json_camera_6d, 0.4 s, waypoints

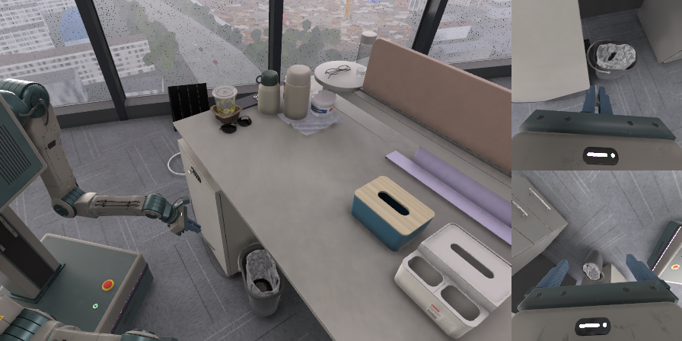R -170 447 714, 19 58 79, -98 8 18, 110. L -228 226 1216, 59 49 64, 20 68 -71, 6. Camera 1503, -1 -72 -69
{"right": {"position": [-0.170, 0.447, 0.714], "rotation": [-0.039, 0.809, -0.587, -0.980, 0.083, 0.179], "gripper": 0.110}, "left": {"position": [-0.228, 0.226, 1.216], "rotation": [0.782, -0.547, -0.299, 0.204, 0.677, -0.707], "gripper": 0.006}}

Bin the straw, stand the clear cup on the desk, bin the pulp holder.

{"right": {"position": [-0.170, 0.451, 0.718], "rotation": [-0.039, 0.808, -0.588, -0.980, 0.083, 0.179], "gripper": 0.110}, "left": {"position": [-0.094, 0.271, 1.216], "rotation": [0.781, -0.547, -0.302, 0.201, 0.678, -0.707], "gripper": 0.000}}
